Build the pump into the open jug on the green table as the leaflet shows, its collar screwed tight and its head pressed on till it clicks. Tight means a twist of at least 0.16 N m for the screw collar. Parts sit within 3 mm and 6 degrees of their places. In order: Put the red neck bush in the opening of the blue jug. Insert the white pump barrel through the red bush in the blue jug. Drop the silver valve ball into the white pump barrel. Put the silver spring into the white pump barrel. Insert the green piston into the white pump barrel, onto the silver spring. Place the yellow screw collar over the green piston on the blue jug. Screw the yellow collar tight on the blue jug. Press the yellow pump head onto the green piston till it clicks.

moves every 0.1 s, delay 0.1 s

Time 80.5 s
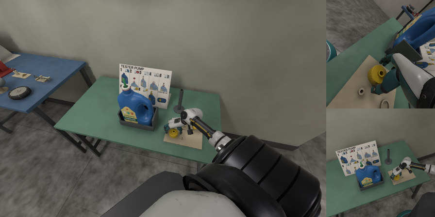C548 R517690364500600500401500513079t515500625i524594626m506594625r490540566l479539559e571616293 E464549

hold
Rt500503500i500496500m500495500
hold
Ri500496500m500495500
Rt500503500i500496500m500495500
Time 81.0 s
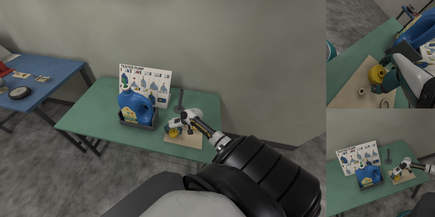C548 R517690364500600500401500514072t515503625i524590626m506589625r490540566l479539559e571616293 E464549

Ri500496500m500495500
Rt500503500i500496500m500495500
Rt500503500i500496500m500495500
Ri500496500m500495500
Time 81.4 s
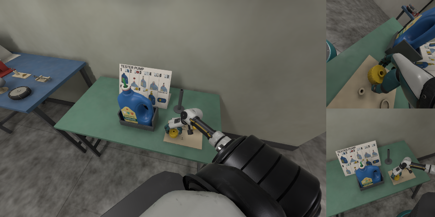C548 R517690364500600500401500514063t515506625i524585626m506583626r490540566l479539559e571616293 E464549

Rt500503500i500495500m500495500
Rt500503500i500495500m500495500
Ri500495500m500495500
Rt500499500i500495500m501500500
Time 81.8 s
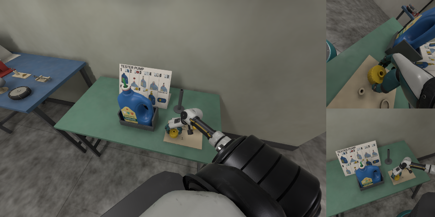C548 R517690364500600500401500514056t515507625i524580626m506578626r490540566l479539559e571616293 E464549

Rt500500499i500499500m500499500
Rt500508500i500498500m500496499r500500499l500501500
Rt501516499i499495499m500493498r500500497l500501498
Rt501519499i499493499m500491498l501500497
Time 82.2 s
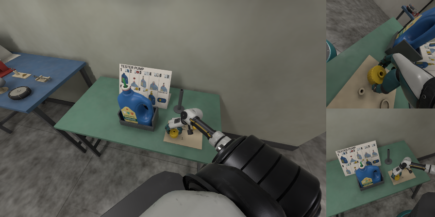C548 R517690364500600500401500514055t515508624i524578626m506577625r490540565l479539558e571616293 E464549

R499497500i499492499r500500497l501501497
R500493500t500519498i499490498m500489497r500500497l501501498
R500489500r500500497l500500498
R501485500i499491499r500500497l500500498
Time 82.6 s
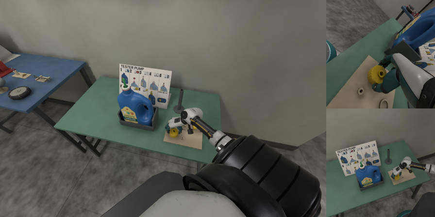C548 R517688364500600500401500513053t515509624i523577625m506576625r490540561l479540555e573615294 E464549

R500475500
R498463500t501519498m500490498r500501497l500501498
R496454501500499499500
R494450503
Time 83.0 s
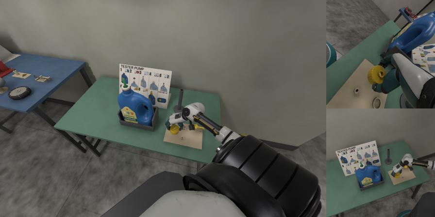C548 R517673364500600500401500513053t515509624i523578625m506577625r490541558l479541553e581608296 E464549

R491449505500499500500r500501499l500501498
R486450508499498501500
R481450512500497500500
R477453516500497500500r499501499
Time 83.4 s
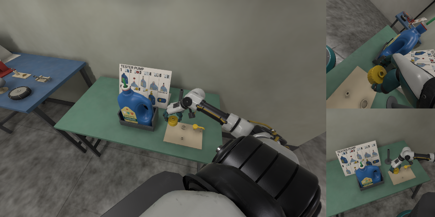C548 R511652368500600501401500510053t515509624i523578625m506577625r490542557l478542551e584599305 E464549

R473457519500497500500
R468461523499496500500
R464464524500495500500
R463465523500495500500
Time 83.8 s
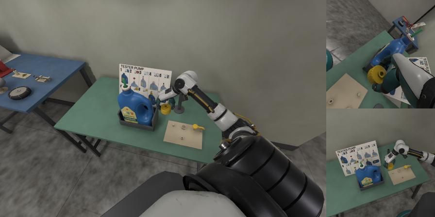C548 R499635377500600500400500504053t515509624i523578625m506577625r490542556l478542551e565606315 E464549

R464463520500495500500
R466461516500494500500
R467458512501493499500
R469456509501493499500
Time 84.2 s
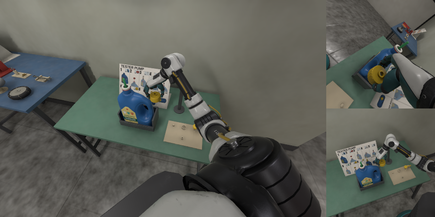C549 R484619385500600500400500495053t515509624i523577625m506577625r490542556l478542551e539604325 E464549

R470454505500493500500
R470453502500492500500
R467455502501491500500
R463461504501491500500
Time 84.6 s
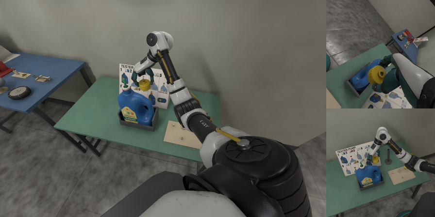C549 R470600387500600500401500483053t515509624i523577625m506577625r490542556l478542551e519593332 E464549

R460469507500492500500
R460480510500493500500
R462488512501493500500
R467495511501494500500
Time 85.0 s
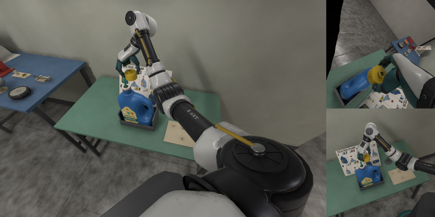C549 R453591391501600499404500471053t515509624i523577625m506577625r490542556l478542551e501575335 E464549

R475501509501496500500
R485508505501498500500
R494509501501499501500
R498505499
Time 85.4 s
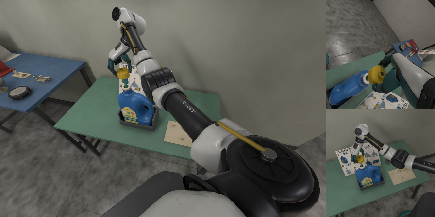C549 R446593394501600500406500467053t515509624i523577625m506577625r490542556l478542551e495565335 E464549

hold
hold
hold
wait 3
R500498497
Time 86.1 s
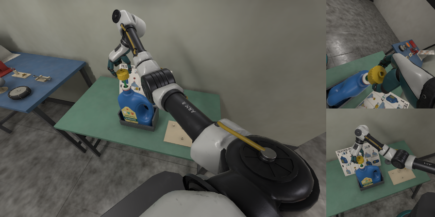C549 R446594394500600500406500467053t515509624i523577625m506577625r490542556l478542551e495566334 E464549

hold
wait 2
R500499498t502518499i500492499r500501499
R500501497t502517499m500490498
R500503497t501516499i499493499m500491498
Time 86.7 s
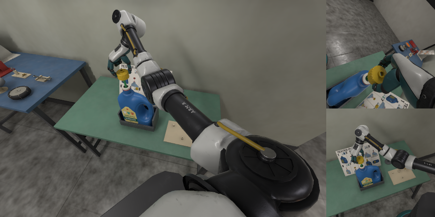C549 R446594394500600500406500467053t515509624i524577625m506577625r490542556l478542551e495566334 E464549

R499504497i499493499
R499504498t500515499
R500505498
R501505498
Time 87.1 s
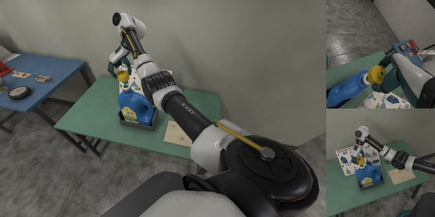C549 R445596394500600500406500467053t516508624i524577625m506577626r490543556l478542550e495568334 E464549

R501504498i499494499m499492498
R500503498
R500504498
R500504497
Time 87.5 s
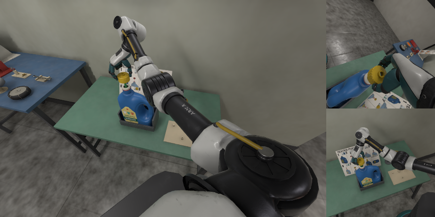C549 R446599394500600500406500467053t516508624i524577625m506577626r490543556l478542550e496569334 E464549

R500504497
R500504498
R500504498
R500504498
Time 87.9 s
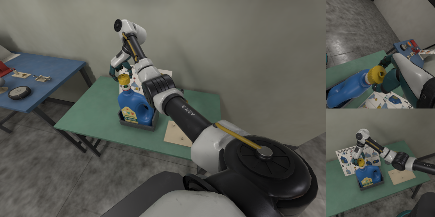C549 R446602394500600500406500467053t516508624i524577625m506577626r490543556l478542550e496571334 E464549

R500504498
R500504498
R500504498
R500504499
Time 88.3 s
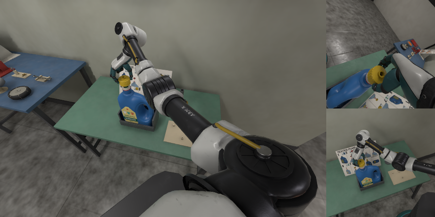C549 R446604394500600500406500467053t516508624i524577625m506577626r490543556l478542550e496572333 E464549

R500504498
R500503498t499514499m501492498
R500503498
R500504498
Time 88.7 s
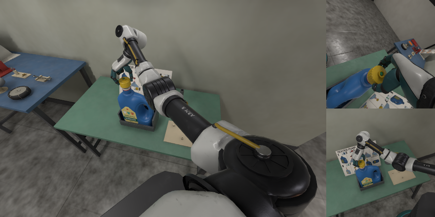C549 R446607394500600500406500467054t516508624i524577625m506577626r490543556l478542550e496573333 E464549

R500504498
R500504498
R500503498
R500503498
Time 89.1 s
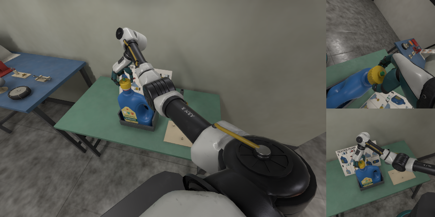C549 R446609394500600500406500467054t515508624i524577625m507577626r490543556l478542550e496573333 E464549

R500503498
R501504498
R501504498
R501503498
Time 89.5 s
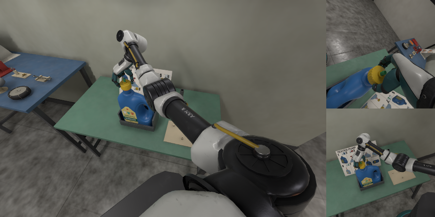C549 R446612394500600500406500467054t515508624i524577625m507577626r490543556l478542550e497574333 E464549

R500504497
R500506497
R500508497
R500505498
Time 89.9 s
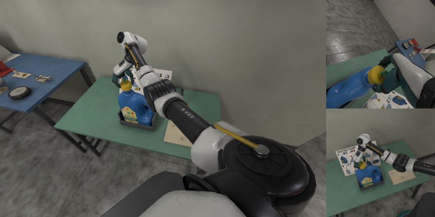C548 R446614394500600500406500467054t515508624i524577625m507576625r490543556l478542550e497575333 E464549

Rt502515499
hold
hold
R501500498500504500500t503514499m499492498
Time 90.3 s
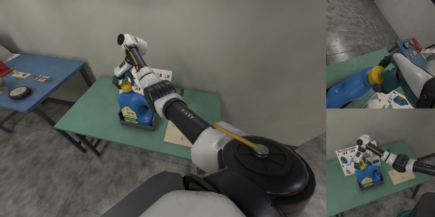C549 R446615394500600500406500467053t514508624i524577625m507577625r490543556l478542550e497576332 E464549

R501500498500512500500t503513500i500496500
R501500498500523499500
R501500498500533499500t502512500m500493499
R500500498500538500500
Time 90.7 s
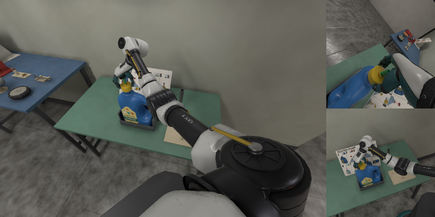C549 R446615394501600500400501498053t515509625i524577625m506577625r490543556l478542550e500588328 E464549

R501500498500540500500
R501501497500540500500m500492498
R500501497500540500500
R500500497500540500500
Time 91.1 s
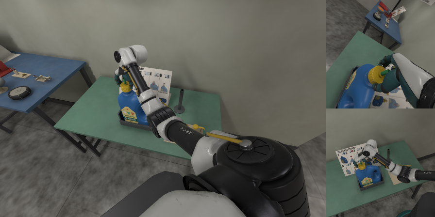C549 R446615394500600500416500554053t514510625i524578625m506578626r490543556l478542550e498599318 E464549

R501500497500540500500
R501501497500540499500
R500500497500540499500
R500500497500541499500t502509499i499493499
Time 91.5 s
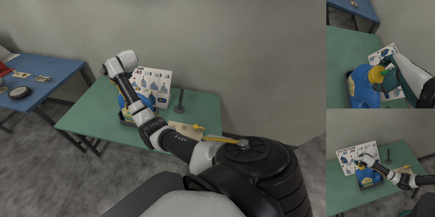C549 R446615395500600500460500592053t515510625i524578626m506578626r490543556l478542550e490602310 E464549

R500501497500541500500
R500500497500540500500
R500500496500540500500
R500500496500540499500
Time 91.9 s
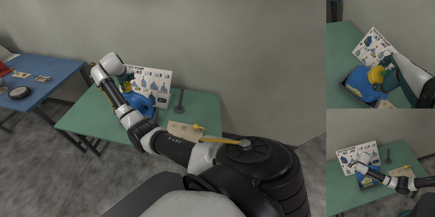C548 R446615395500600500519500598053t516510624i524578625m506578625r490543556l478542550e482596307 E464549

R499500496499540499500
R499500496499538500500
R499500496500532500500
R499500496500522500500
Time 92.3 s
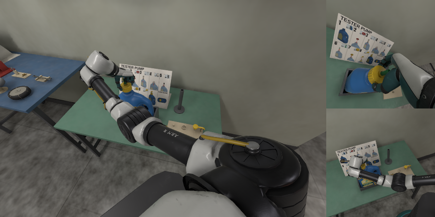C549 R447615395500600500567499574053t517510624i524578625m506578625r490543556l478542550e476584312 E464549

R499500496500511500500
Rt499509500
hold
hold
R500498498500500500500
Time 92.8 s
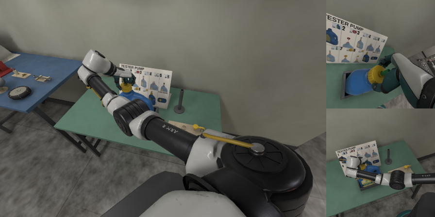C549 R447615395501600501574499568053t517510624i524578625m506578625r490543556l478542550e476580313 E464549

hold
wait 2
R500498498
Rt498510499m501492498
hold
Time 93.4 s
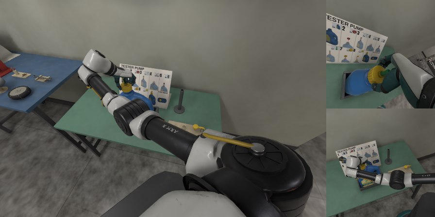C549 R447615395501600501574499567053t517509625i524578625m506577625r490543556l478542550e476580313 E464549

hold
Rt498508500i499496500m500494499
Rt499503500i500498500m500498500
Rt500499500i500501500m500501500
Rt500497500i500503500m500503500
Rt500495500i500505500m500505500
Rt499493500i499511500m500511500r500499502l500499501
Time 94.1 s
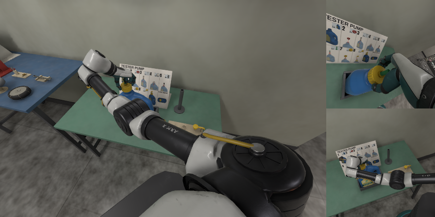C548 R447615395501600501574499567058t516507624i524580626m507580626r490543556l478542550e476580313 E464549

Rt499498500i499508500m500508500r500498506l500498505
Rt499501500r500499505l500498504
R500498499500499500500r500499503l501499506
R500499498500493500500r500498504
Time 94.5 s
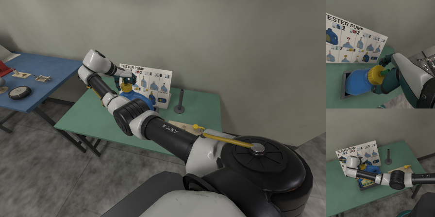C548 R447615395501600501574499568070t515504624i523589626m507589626r490541561l478540555e476580313 E464549

R499501497500484500500l501500504
R499501497500472500500r500499503
R499500498500461500500
R500499499500455500500r500501501
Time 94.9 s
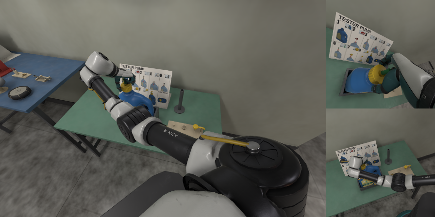C548 R447616395500600500549500587069t515504624i523589626m507589626r490539565l479539559e480592309 E464549

R500498499500450500500r500501501
R500498499500447500500
R500498499500447500500
R499498498500447500500
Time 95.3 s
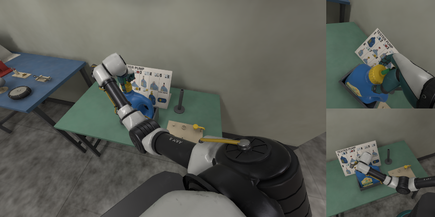C548 R446616395500600500476500597069t515504624i523589626m507589626r490540566l479539559e489602309 E464549

R499498498500447500500
R499499498499446500500
R500498498499446500500
R500497498499449501500
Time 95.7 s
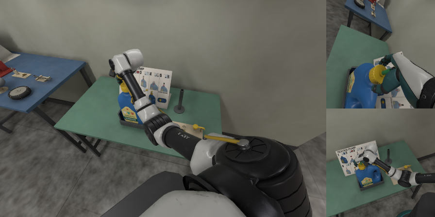C548 R446616394501600501413501550069t515504624i523589626m507589626r490540566l479539559e499598320 E464549

R500497498499453501500
R500498498499458501500
R500497498499465500500
R501497498500474500500
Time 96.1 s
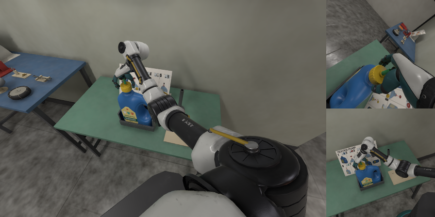C549 R446616394500600500400500491069t515504624i523589626m507589626r490540566l479539559e499586328 E464549

R501497497500486500500
hold
hold
hold
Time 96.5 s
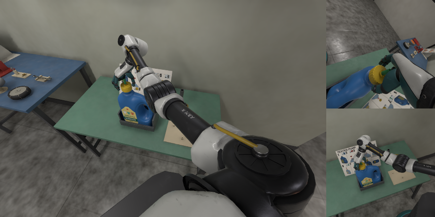C549 R446616394500600500406500467069t515504624i523589626m507589626r490540566l479539559e497576332 E464549

Rt500505500i500496500m500495500
hold
Rt500505500i500496500m500495500
R499498498t500504500i500496500m500495500
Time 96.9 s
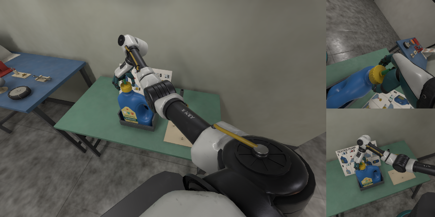C549 R446616394500600500406500467061t515508624i523585626m507584626r490540566l479539559e497576332 E464549

Rt499500500i500496500m500495500
Rt500499500i500496500m500494500
Ri500495500m500499500
Ri500495500
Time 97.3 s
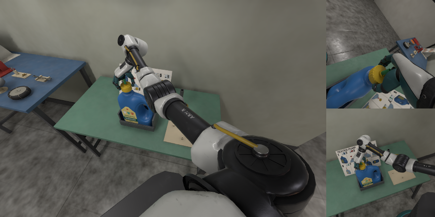C549 R446616394500600500406500467058t515508624i523581626m507580626r490540566l479539559e497575332 E464549

R501498498500501500500i500495500
R501498498500508500500t500504500i500499500m500497499
R501499498500517500500t500512499i500496499m500494498r500500498l500500498
R501499499501528500500t501518499i499493499m499491498r500500497
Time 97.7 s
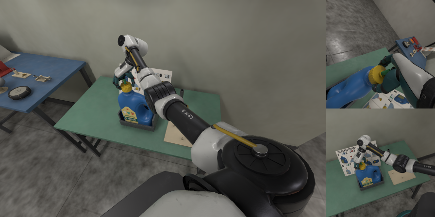C549 R446616394500600500403500475056t515508624i524578626m507579625r490540566l479539559e499582330 E464549

R500498499501536500500t501518499i499491499m499491498r500500497l501500497
R499498499500541500500t501518499i499489499m499488498r500500497
R499499499500547500500t501517498r500500497l501501498
R500499499500552500500m500489498r500500497l500500498
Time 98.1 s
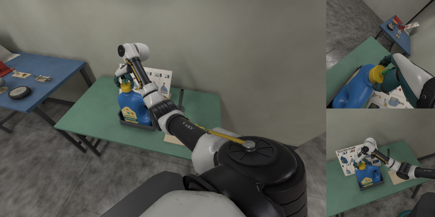C548 R446616394500600500405501530053t515511625i524578626m506579625r490540562l479540556e499598321 E464549

R500498498500553500500t501518498r500500497l500500498
R500498498500553500500
R501499498500553499500r500501498l500501498
R501499498500554499500
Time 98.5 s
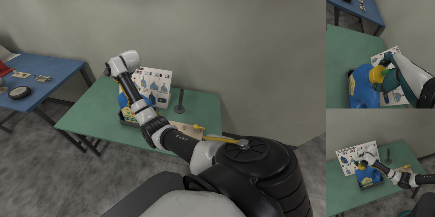C549 R446616394499600500455500589053t515511625i524578626m506579626r490540559l479540554e490602309 E464549

R501498498500554499500
R501498497500553498500r500501498l500501498
R501498497500551498500
R501498497500547499500
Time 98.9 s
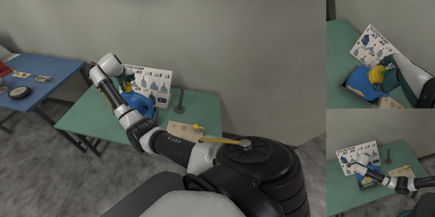C549 R447616395500600500532500595053t516511625i524578626m506579626r490541557l478541552e480593308 E464549

R501498497500538499500r499502499
R501498497499526499500
R501498497499513500500
R501498497500504500500
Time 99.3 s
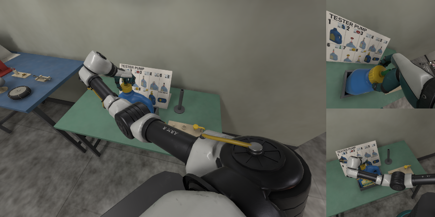C549 R447616395500600500573500568053t516511625i524578626m506579626r490543556l478542551e476580313 E464549

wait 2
Rt500512499i498493499m500493498
Rt500504500i500498500m500498500
Rt500499500i500501500m500501500
Rt500497500i500503500m500503500
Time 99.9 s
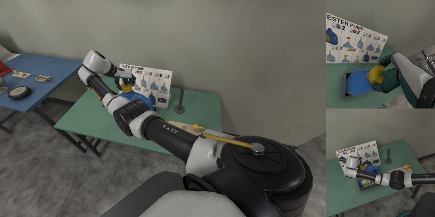C549 R447616395500600501574499567054t517510625i524579626m506579626r490543556l478542551e476580313 E464549

Rt499495500i500506500m500506500
Rt498492499i499511499m500510499r500499502l500499501
Rt499496500i499508500m500507500r500498506l501498505
Rt499500500i499504500r500498505l500499504
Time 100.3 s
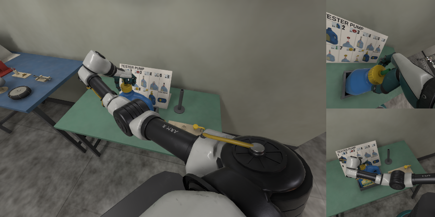C548 R447616395500600500574499567071t516502624i524589625m506589625r490542558l478540553e476580313 E464549

R500498499500498500500r500498504l501498504
R500499499500491500500i500499500r500498503l501498503
R499499499500481500500t500501500r500499503l501499503
R499499498500469500500
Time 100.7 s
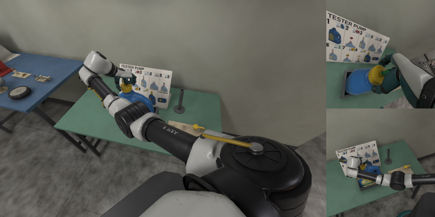C548 R447616395500600500564500577070t515504624i523589626m506589626r490539563l479538557e477585312 E464549

R499498498500460500500r500500502
R500499498500454500500r500500502l500500501
R500499499500449500500
R500499499500447500500r500501501l500501501
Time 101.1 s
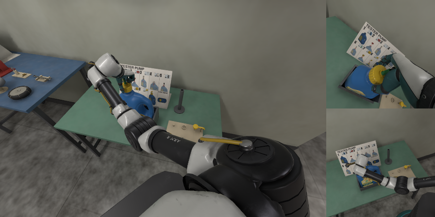C548 R446616395500600500502500600070t515504624i524589626m506589626r490539566l479538559e484599308 E464549

R500498499500447500500
R500498498500447500500
R499498498500446500500
R499498498500446500500
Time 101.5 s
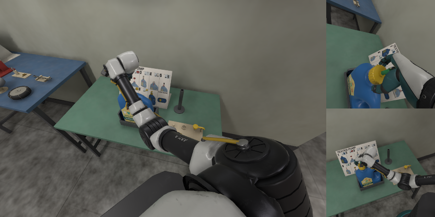C548 R446616395501600500429500571070t515504624i524589626m506589626r490540566l479539560e495602314 E464549

R499498498499446500500
R500498498499450501500
R500497498499454501500
R500497498499459500500
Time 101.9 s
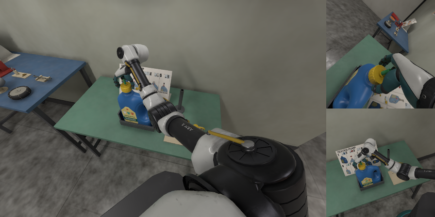C549 R446616394501600501400501503070t515504624i524589626m506589626r490540566l479539560e500590327 E464549

R500497498499467500500
R501498498499477500500
R501498497500488500500
hold
